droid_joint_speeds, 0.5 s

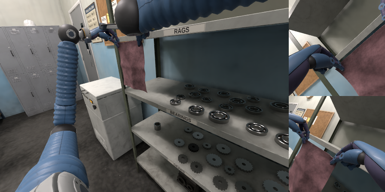R joints 137 -14 -85 90 -137 62 -71, 486 562 1315, 43 61 -66, 67 27 69, 0, tips 18 42 144, 16 53 142, 6 36 68, -9 36 58. L joints 21 69 55 108 78 -74 0, 490 770 1319, 76 0 -65, -65 0 -76, 0, tips 16 -34 144, 15 -48 143, 6 -37 75, -9 -36 57. Torso joints 251. Camera 113 81 1327, 56 73 -40, 76 -64 -10

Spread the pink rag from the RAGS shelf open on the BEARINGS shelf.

[0.11, -0.01, 0.06, 0.01, 0.01, 0.05, -0.03, 1.00, 0.000, 0.000, 0.000, 0.000, 0.000, 0.000, 0.000, 0.000, 0.000, 0.000, 0.000, 0.000, 0.06, 0.03, 0.08, 0.00, 0.04, -0.02, 0.01, 1.00, 0.000, 0.000, 0.000, 0.000, 0.000, 0.000, 0.000, 0.000, 0.000, 0.000, 0.000, 0.000, -0.093]
